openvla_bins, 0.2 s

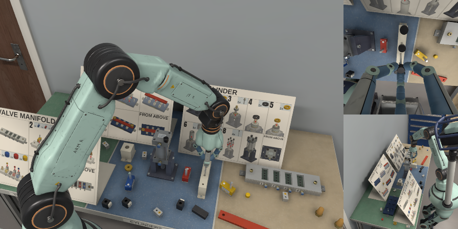R 124 155 1062, 0 74 67, 79 41 -46, 13, tips 0 -14 146, 13 8 146, -12 7 146. Base. Camera 979, 0 -74 -67

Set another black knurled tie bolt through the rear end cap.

126 108 112 128 124 126 0 128 128 128 128 128 128 128 128 128 128 128 128
